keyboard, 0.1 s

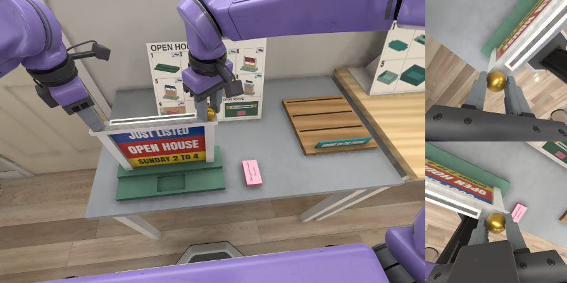R -10 347 325, 0 100 0, 75 0 66, 31. L -278 346 295, 0 100 0, 60 0 -80, 32. Base. Head -6 56. Camera 1383, 0 83 56, 100 0 0

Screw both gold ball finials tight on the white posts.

R> x31 L> e4 x32
